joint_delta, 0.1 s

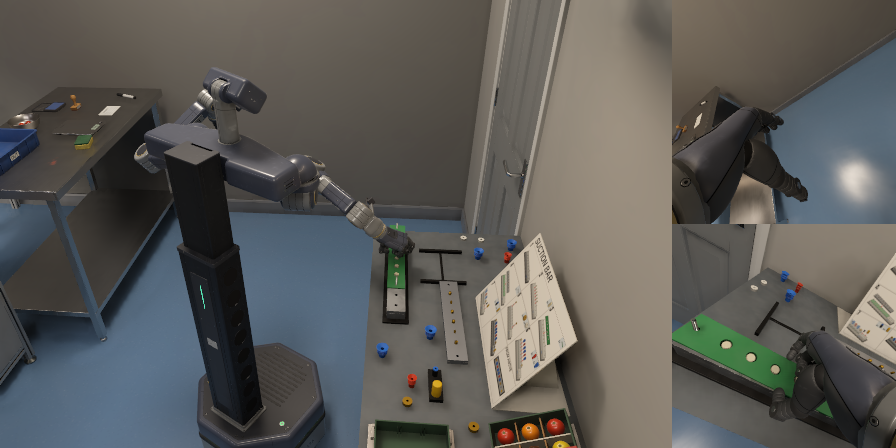R joints -28 72 115 130 -20 -68 -53, 335 -412 897, 23 8 -97, 49 -87 4, 31, tips 16 16 109, 15 79 112, 6 45 63, -10 43 56, -22 42 51. L joints 85 76 -60 109 56 -98 43, 426 451 1072, 0 -1 -100, -82 -57 0, 96, tips 15 12 123, 21 -106 124, 4 -106 125, -13 -107 122, -28 -104 102. Torso joints 577. Base. Camera -975 -1102 2023, 67 48 -56, 57 -82 -2

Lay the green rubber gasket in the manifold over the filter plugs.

R497497505498505504501485t501510498i501490498m500500500r500500500l500500500 B500500500
